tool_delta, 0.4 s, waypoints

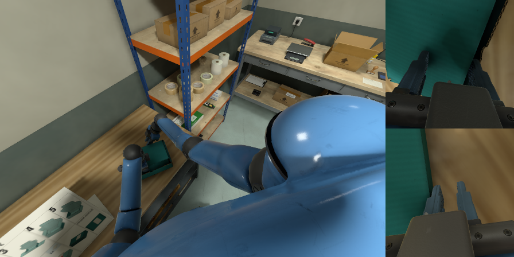R -294 810 480, -51 84 -16, -43 -9 90, 24. L -275 775 314, -8 98 17, 42 19 -89, 64. Base. Camera 880, 0 81 59, 100 0 0

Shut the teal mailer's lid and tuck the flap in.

R500500501500500500501 L500506514469501500498 B500500500
